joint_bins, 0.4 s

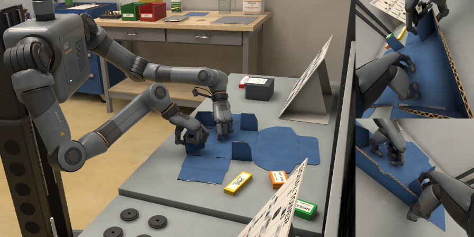R joints 13 14 -47 109 -14 -85 56, 507 -32 835, 4 -1 -100, 100 -9 4, 26, tips 17 19 108, 27 78 109, 6 44 75, -13 40 67. L joints 35 29 -32 81 68 -69 -46, 605 103 800, 1 0 -100, -25 97 0, 15, tips 17 -24 105, 26 -67 107, 6 -44 73, -13 -41 66. Torso joints 655. Base. Camera 614 -1233 1477, -11 91 -41, 99 10 -5

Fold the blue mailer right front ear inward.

128 128 128 128 128 128 128 0 130 149 122 127 110 121 128 128 124 128 128 124 128 128 128 128 128 128 128 47 128 128 128 128 128 128 128 128 128 128 128 128 128 128 128 128
